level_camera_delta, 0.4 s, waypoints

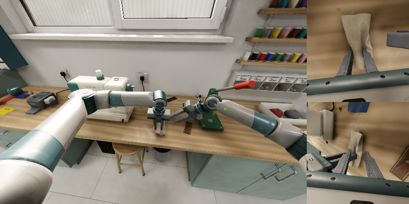R 126 507 483, -68 70 21, 70 71 -8, 42. L 34 563 460, 2 99 14, 99 -1 -11, 28. Base. Camera 588, 0 61 80, 100 0 0

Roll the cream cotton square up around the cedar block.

R499500500500500500500 L498499499500500500517 B500500500
